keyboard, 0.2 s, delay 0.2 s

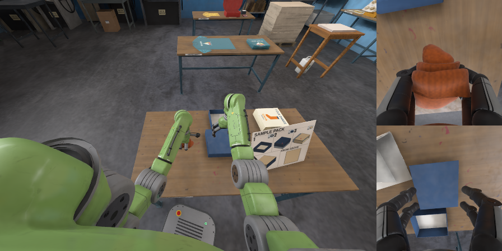R 214 643 436, 0 100 0, -100 0 4, 90, tips 18 -53 147, 18 53 147, -18 53 147, -18 -53 147. L -24 708 392, 0 100 0, -13 0 -99, 24, tips 18 24 146, 18 -16 147, -18 -19 147, -18 18 147. Base. Camera 838, 0 79 61, 100 0 0

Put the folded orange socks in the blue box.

L> x2 B 8 -2 0.0
